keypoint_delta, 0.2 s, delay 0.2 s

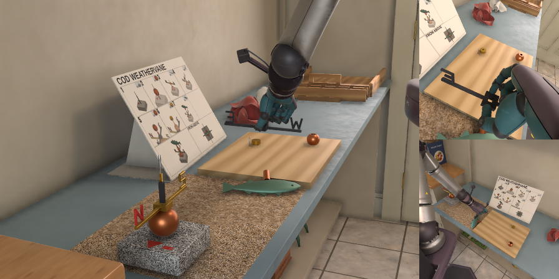R 112 319 1166, -36 92 14, 35 -1 94, 11, tips 18 29 107, 17 65 108, 6 45 62, -10 42 56, -22 42 51. Base. Camera 1257, -1 28 96, 100 3 0

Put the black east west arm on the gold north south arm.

R435467379507500514501501492t501510496i502490495m500500500r500502499l501499500 B500500500
